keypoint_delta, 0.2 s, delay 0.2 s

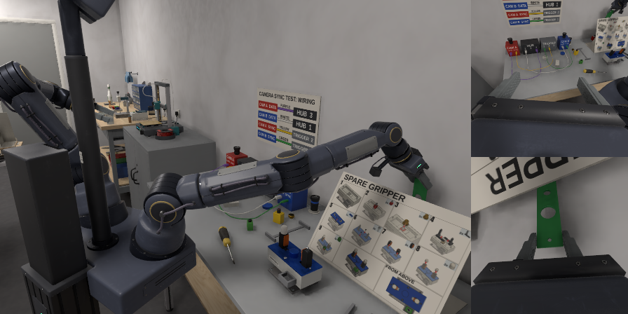R 574 356 878, 68 72 17, -23 0 97, 48. L -512 213 1222, 87 43 23, 23 5 -97, 110. Base. Camera 1497, 0 30 95, 100 0 0

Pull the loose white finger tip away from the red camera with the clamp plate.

R489507502502496503511496485 L500500500500500500500500500 B500500500
